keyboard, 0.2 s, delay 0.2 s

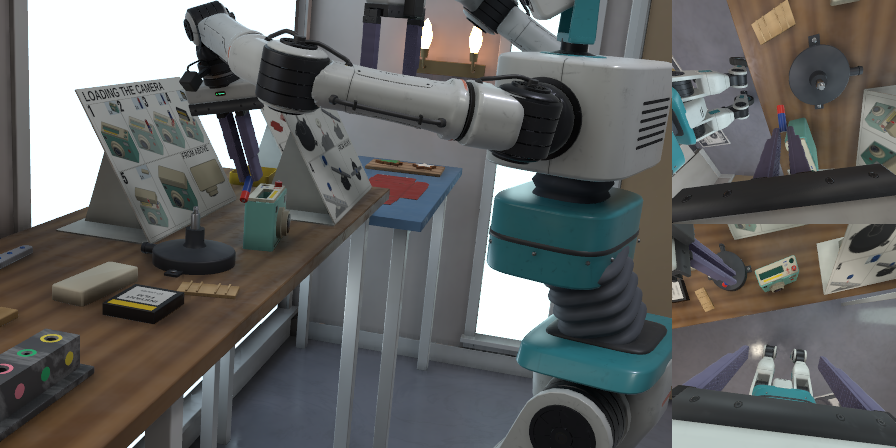R 101 119 1443, 0 100 0, 55 0 83, 128. L -126 275 1383, 28 94 20, -92 21 32, 13. Base. Camera 430, 2 25 97, 100 -8 0

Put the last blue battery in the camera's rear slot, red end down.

L> d2 r13 w30 i8 e1 l3 x4
